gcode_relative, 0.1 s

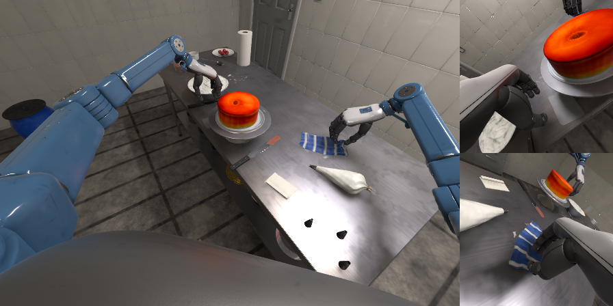R 861 -352 47, 0 6 -100, 3 100 6, 29, tips 22 41 176, 29 91 178, 6 91 178, -18 92 173, -39 95 155. L 948 331 132, 0 0 -100, -61 79 0, 60, tips 21 -26 177, 30 -107 178, 6 -107 178, -18 -108 172, -39 -110 155. Camera 138 18 652, 65 16 -75, 23 -97 0

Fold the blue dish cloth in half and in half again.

T1 G91 G1 X0.8 Y7.6 Z10.4 A0.0 B0.0 C0.0 S29.1
T2 G91 G1 X0.0 Y0.0 Z0.0 A0.0 B0.0 C0.0 S59.8
